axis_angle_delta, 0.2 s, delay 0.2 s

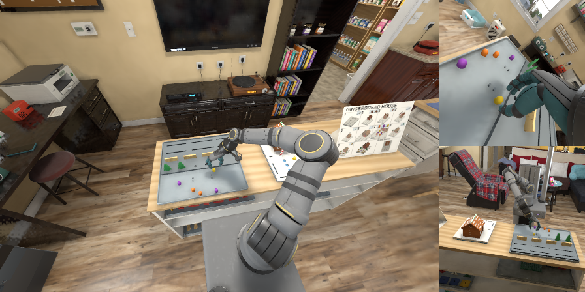R 439 92 903, 0 0 -100, 1 100 0, 33, tips 12 16 104, 20 62 105, 6 62 106. Base. Camera 16 145 1555, 64 -11 -76, -17 -98 0

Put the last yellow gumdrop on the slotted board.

position: 0.0 0.8 -0.3; rotation: 0.69 -0.69 0.23 0.2; gripper: 3.3; thumb: 0.0 0.0 0.0; index: 0.0 0.0 0.0; middle: 0.0 0.0 0.0
base: 0.0 0.0 0.0
